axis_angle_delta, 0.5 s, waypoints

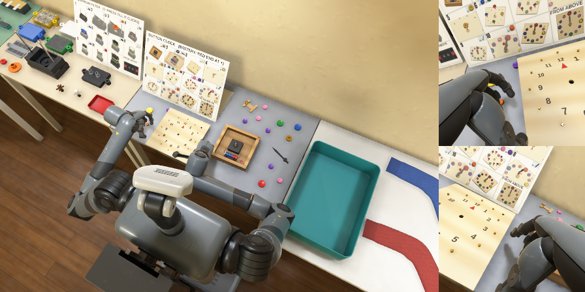R 405 169 54, -1 26 -97, 100 4 0, 70, tips 17 -13 122, 29 105 124, 6 44 80, -13 40 69. L 396 432 70, -11 -26 -96, -92 -35 20, 42, tips 17 -6 118, 27 -86 120, 6 -44 75, -13 -40 67. Base. Camera -41 -221 1283, 38 24 -89, 48 -88 -4

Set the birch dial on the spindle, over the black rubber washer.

right gripper: 5.3; thumb: 0.0 1.3 0.2; index: -0.1 -1.2 0.1; middle: 0.0 0.0 -0.5; ring: 0.0 0.0 -0.3
left position: 0.0 0.0 0.0; gripper: 4.2; thumb: 0.0 0.1 0.0; index: 0.0 -0.1 0.0; middle: 0.0 0.0 0.0; ring: 0.0 0.0 -0.1
